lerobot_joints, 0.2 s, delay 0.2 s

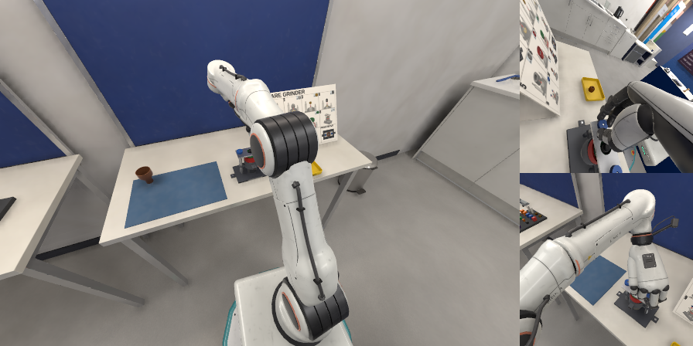R joints -10 27 69 -82 142 77, 603 -17 145, 0 0 -100, -57 -82 0, 13, tips 21 48 176, 37 83 178, 8 80 177, -14 61 79, -31 59 72. Torso joints 364. Camera 20 136 592, 68 -17 -72, -25 -97 0
{"j1.pos": -9.9, "j2.pos": 27.3, "j3.pos": 68.6, "j4.pos": -82.1, "j5.pos": 141.5, "j6.pos": 76.6, "grip.pos": 9, "thumb_x.pos": 21.1, "thumb_y.pos": 47.7, "thumb_z.pos": 175.9, "index_x.pos": 36.7, "index_y.pos": 83.0, "index_z.pos": 178.2, "middle_x.pos": 8.0, "middle_y.pos": 80.3, "middle_z.pos": 177.3, "ring_x.pos": -14.1, "ring_y.pos": 60.7, "ring_z.pos": 79.2, "little_x.pos": -31.0, "little_y.pos": 59.2, "little_z.pos": 72.3, "t1.pos": 363.7}

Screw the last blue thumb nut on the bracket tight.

{"j1.pos": -9.9, "j2.pos": 27.5, "j3.pos": 68.5, "j4.pos": -82.1, "j5.pos": 141.5, "j6.pos": 76.6, "grip.pos": 18, "thumb_x.pos": 20.8, "thumb_y.pos": 41.1, "thumb_z.pos": 176.0, "index_x.pos": 37.1, "index_y.pos": 91.1, "index_z.pos": 177.5, "middle_x.pos": 8.2, "middle_y.pos": 89.5, "middle_z.pos": 177.6, "ring_x.pos": -14.2, "ring_y.pos": 59.7, "ring_z.pos": 81.2, "little_x.pos": -31.0, "little_y.pos": 58.2, "little_z.pos": 74.3, "t1.pos": 363.7}
